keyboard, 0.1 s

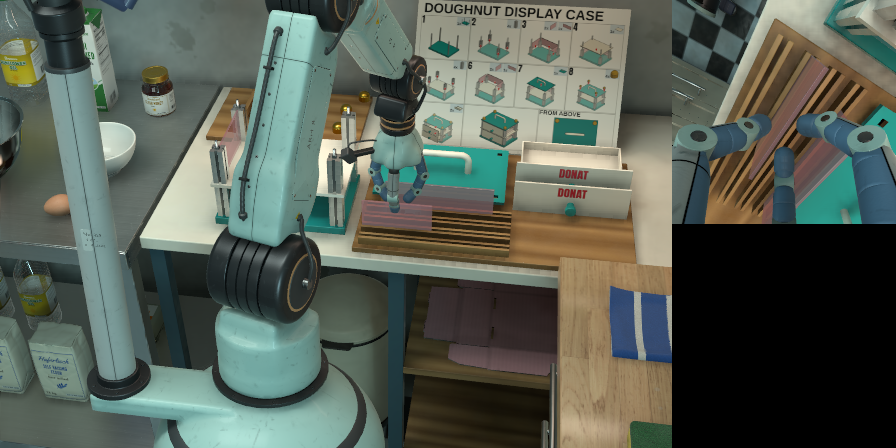R 74 998 1350, -1 100 0, 18 0 98, 25, tips 0 -21 146, 18 10 146, -18 11 146. Base. Camera 1088, -2 61 79, 100 3 0

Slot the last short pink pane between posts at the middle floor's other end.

> f5 x1
